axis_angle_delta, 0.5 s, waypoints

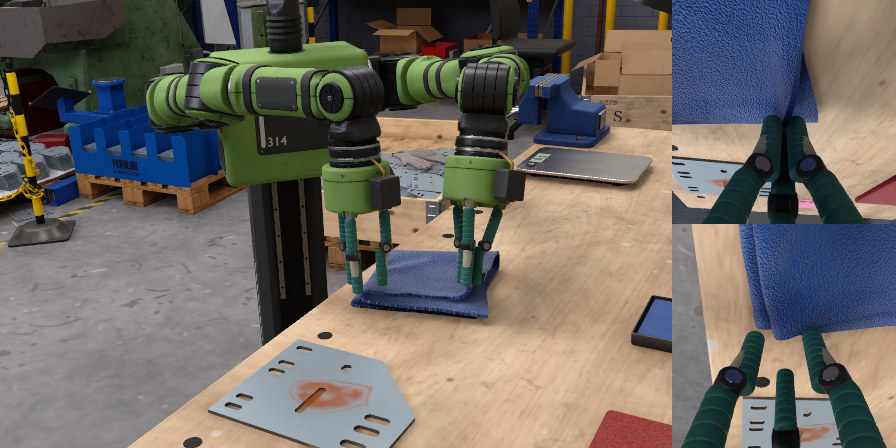R 632 -19 926, 13 0 -99, 8 100 1, 32. L 677 103 929, 26 -21 -94, 14 97 -17, 5. Camera 1522 -245 1342, -92 20 -35, 23 97 -5

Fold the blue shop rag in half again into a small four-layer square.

right position: 0.0 0.0 -1.5; rotation: -0.34 -0.51 -0.79 0.1
left position: 0.0 0.0 0.0; rotation: -0.53 0.59 -0.61 0.1; gripper: 0.7
